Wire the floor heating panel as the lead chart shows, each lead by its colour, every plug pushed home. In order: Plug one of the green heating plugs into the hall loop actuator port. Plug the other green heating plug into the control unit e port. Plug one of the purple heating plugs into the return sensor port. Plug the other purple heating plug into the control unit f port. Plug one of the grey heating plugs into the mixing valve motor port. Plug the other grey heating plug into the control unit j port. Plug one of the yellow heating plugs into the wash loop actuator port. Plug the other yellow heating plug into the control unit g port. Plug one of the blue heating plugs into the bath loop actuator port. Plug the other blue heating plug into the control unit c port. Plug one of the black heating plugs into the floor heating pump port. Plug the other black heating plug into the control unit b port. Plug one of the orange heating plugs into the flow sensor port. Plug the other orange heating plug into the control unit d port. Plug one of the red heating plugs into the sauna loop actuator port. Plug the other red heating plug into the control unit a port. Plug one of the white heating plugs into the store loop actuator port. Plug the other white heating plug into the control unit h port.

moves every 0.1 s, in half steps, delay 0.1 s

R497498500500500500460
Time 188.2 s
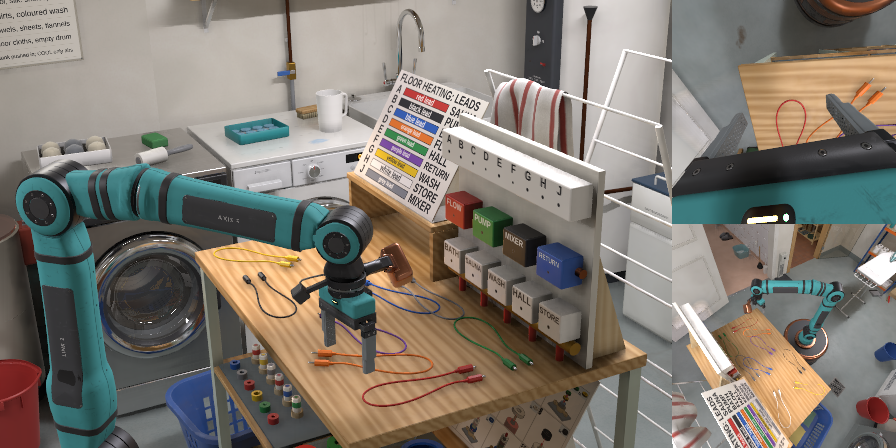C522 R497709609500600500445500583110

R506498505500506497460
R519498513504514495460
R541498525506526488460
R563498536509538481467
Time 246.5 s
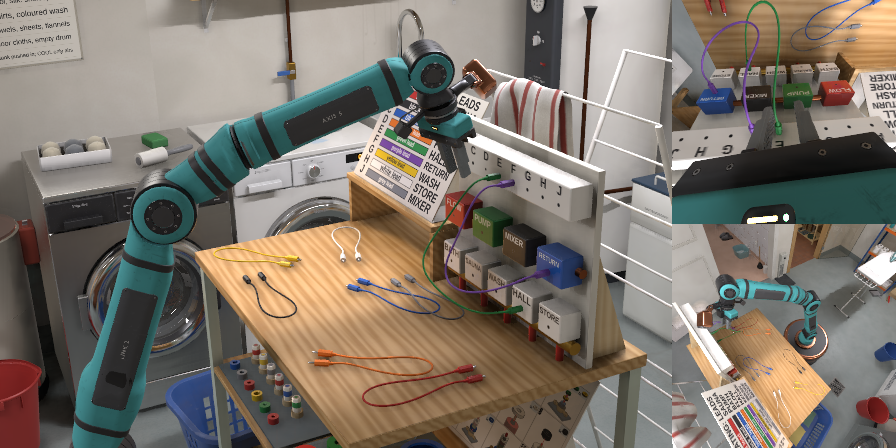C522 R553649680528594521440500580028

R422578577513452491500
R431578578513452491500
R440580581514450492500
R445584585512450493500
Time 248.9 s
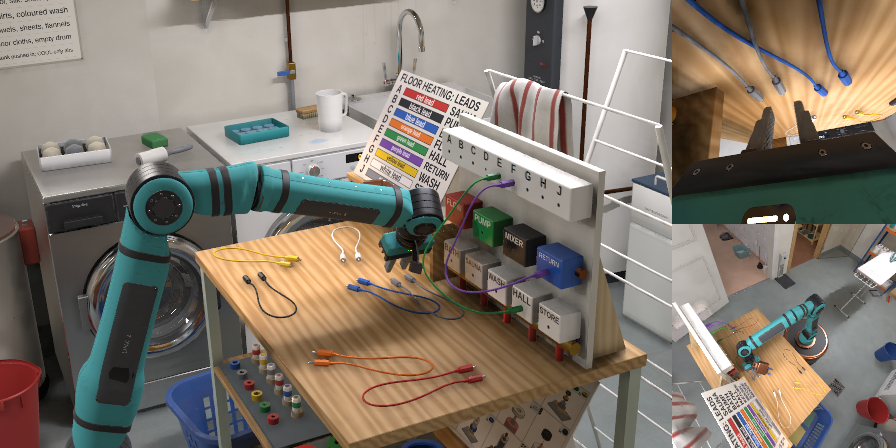C522 R526725738478578558407500464028

R500530500533508511500
R498534501530508510500
R497534500520504507500
R498530501
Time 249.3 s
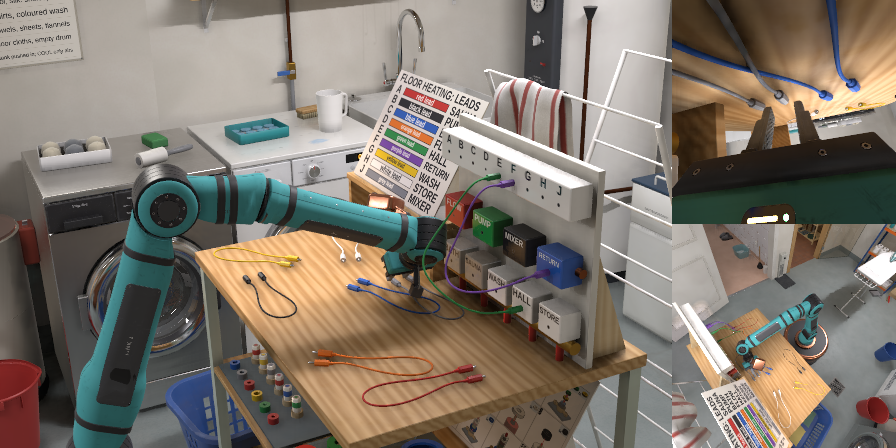C522 R526730738476567571405500468028

R497520500
hold
hold
R497500500500500500471
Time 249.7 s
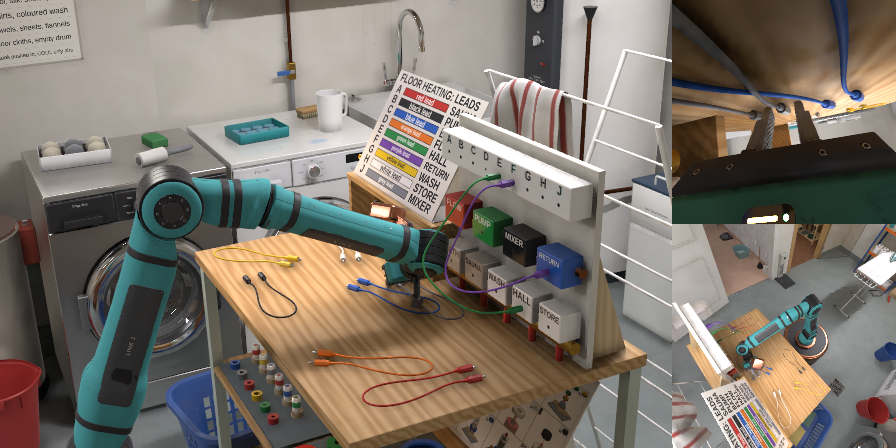C522 R526734738475563574405500468028

hold
hold
hold
R498496501
R498482501
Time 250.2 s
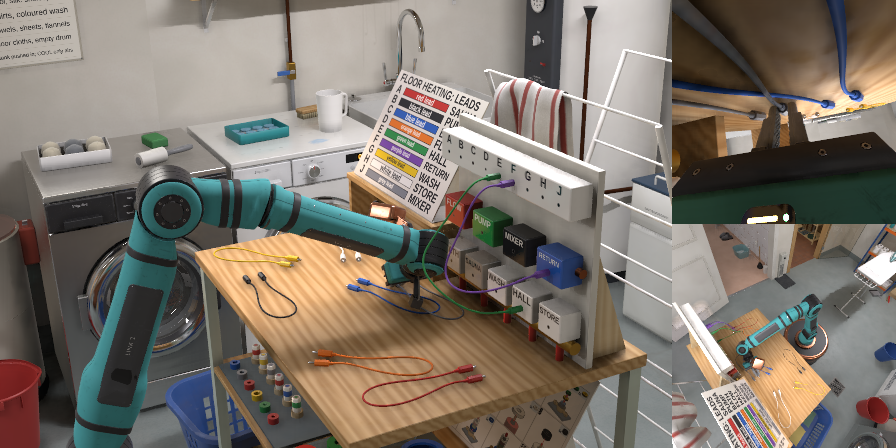C522 R526734738475563574405500468012

R497464502
R496442501
R496430501
R497434500
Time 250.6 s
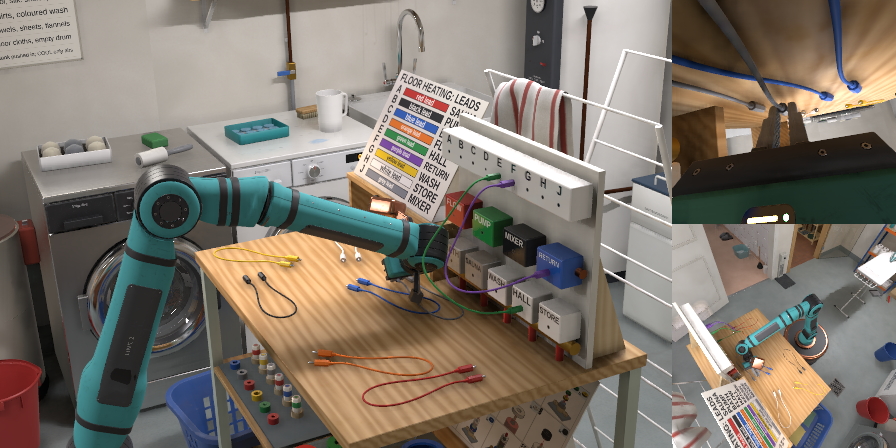C522 R526729738475563574405500468012

R500446500
R500468500
hold
R498494501
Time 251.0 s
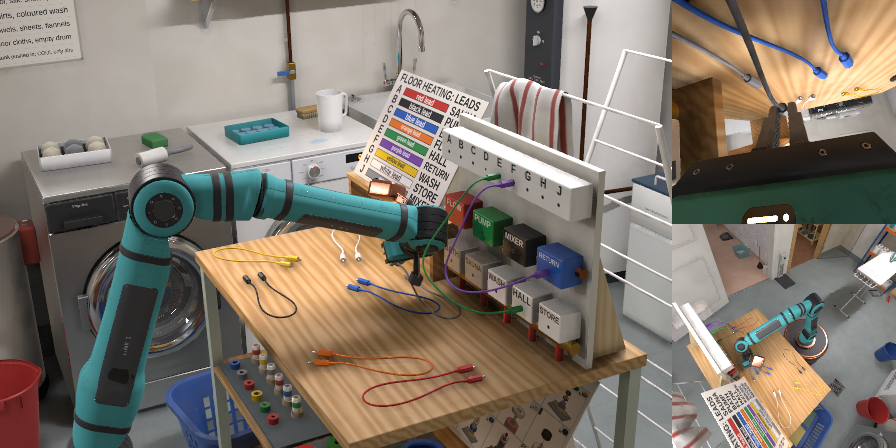C522 R526720738475563574405500468012

hold
hold
R488484507497508500500
R477466512491514501500
R462436513488524504500
